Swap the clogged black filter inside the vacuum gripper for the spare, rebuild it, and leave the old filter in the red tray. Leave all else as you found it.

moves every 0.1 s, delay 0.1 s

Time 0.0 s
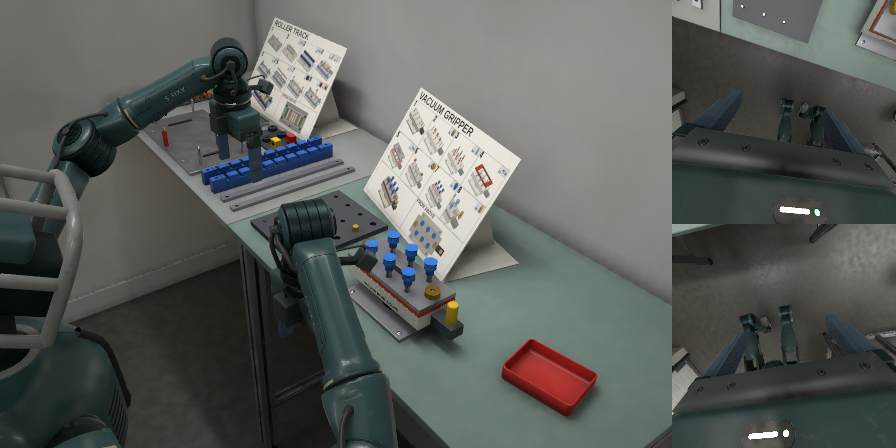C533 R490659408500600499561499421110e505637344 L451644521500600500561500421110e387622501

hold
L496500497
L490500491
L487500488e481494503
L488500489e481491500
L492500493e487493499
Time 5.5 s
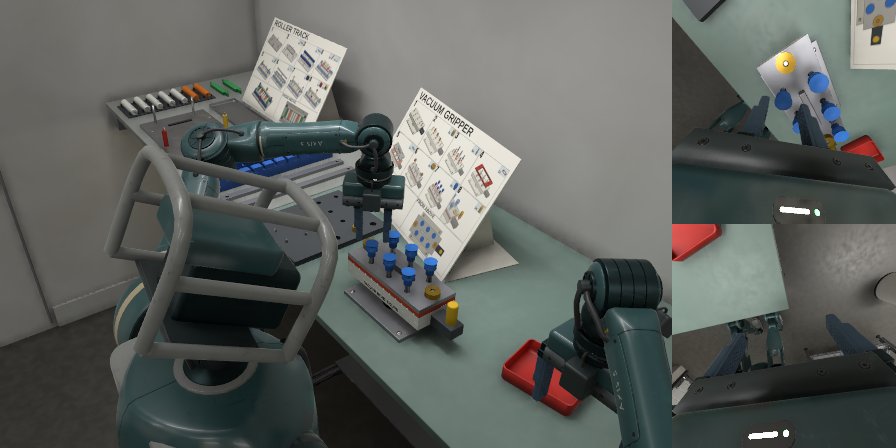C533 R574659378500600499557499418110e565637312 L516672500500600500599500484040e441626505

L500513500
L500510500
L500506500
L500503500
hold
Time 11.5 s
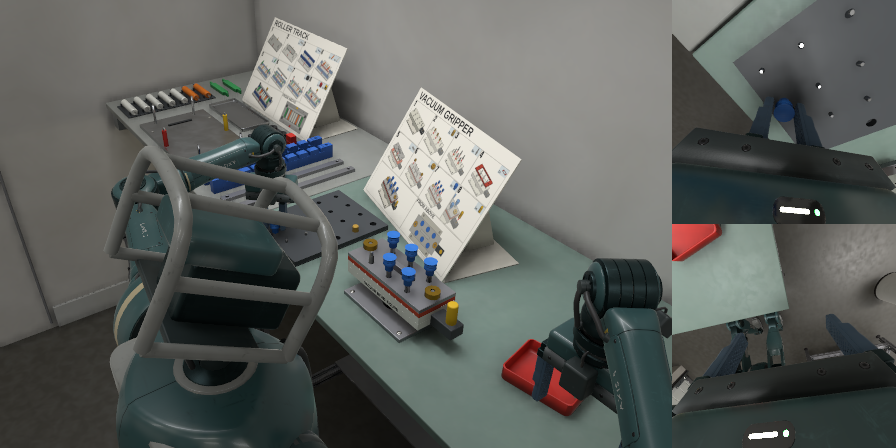C533 R574659378500600499557499418110e565637312 L462700554500600500599500484034e403653508

hold
L500498500
L500490500
L502479500
L507468495
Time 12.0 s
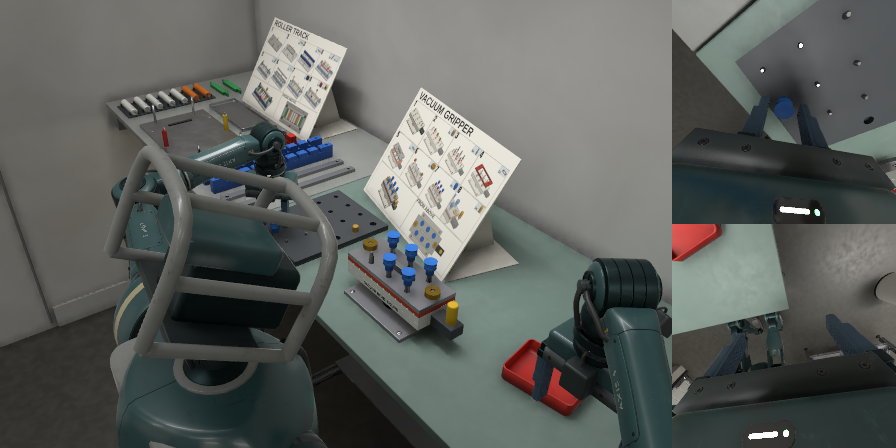C533 R574659378500600499557499418110e565637312 L462697554500600500599500484040e403653508

L514462490e511482501
L524465482e515478501
L533472476
L537480473
L540485471
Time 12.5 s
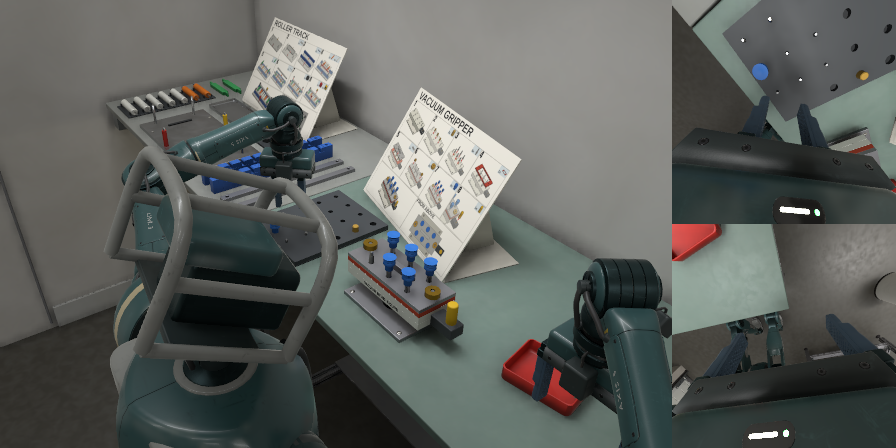C533 R574659378500600499557499418110e565637312 L475679545500600500599500484040e410644509

L541488470
L541488471
L540489470e529481498
L540489470e530480496
L541488470
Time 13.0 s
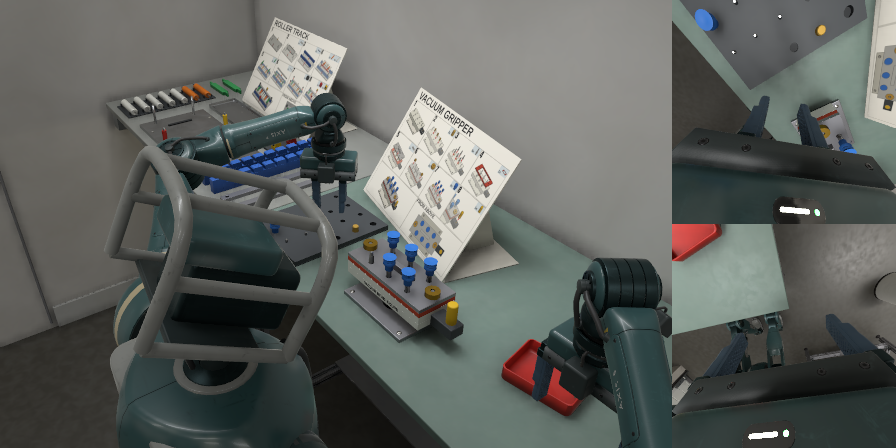C533 R574659378500600499557499418110e565637312 L497673529500600500599500484040e425635509

L541488471
L541489471
L541489471
L537492473
L532497477e529491488
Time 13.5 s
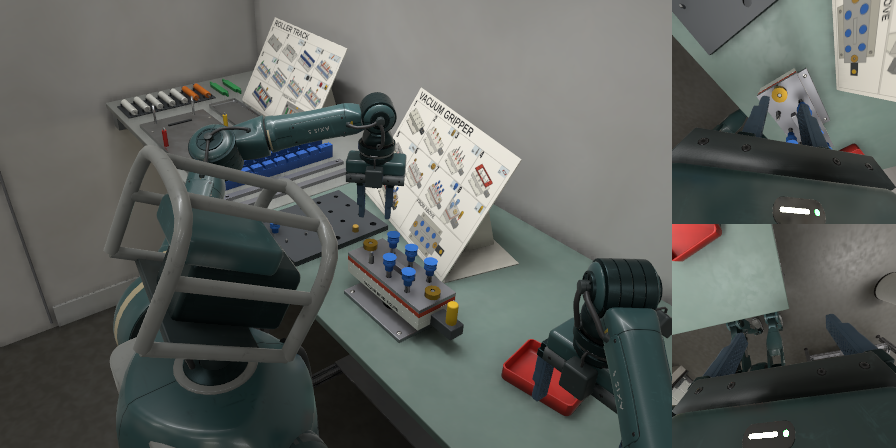C533 R574659378500600499557499418110e565637312 L519666513500600500599500484040e444627505

L520511486
L508523495
L501526499
L500521500
L500514500
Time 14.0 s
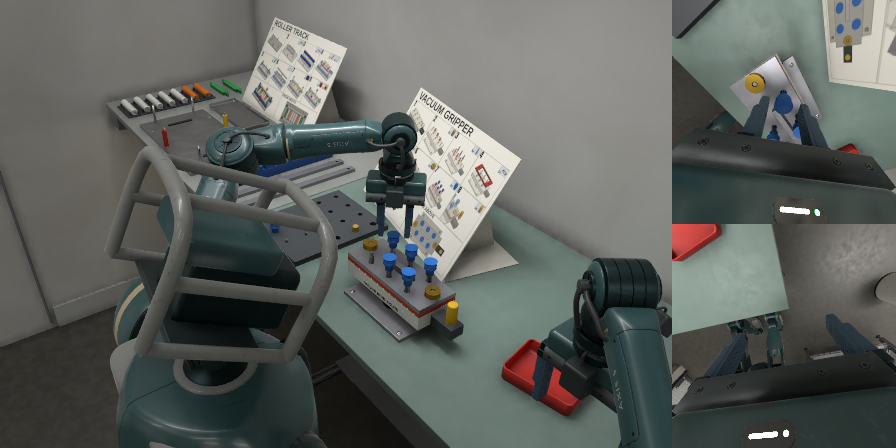C533 R574659378500600499557499418110e565637312 L527675508500600500599500484040e452627503

L500508500
hold
hold
hold
L500501501500500500476
L499502501
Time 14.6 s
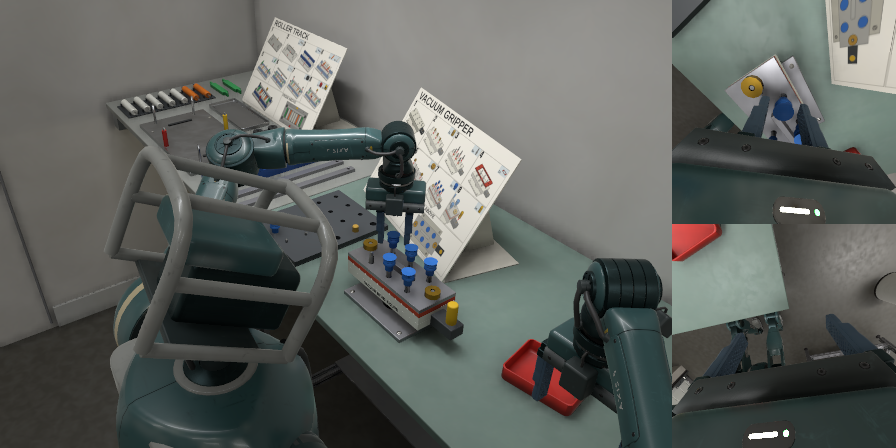C533 R574659378500600499557499418110e565637312 L527678507500600500599500484040e452629504

hold
hold
L500497500
L500493500
L500482500
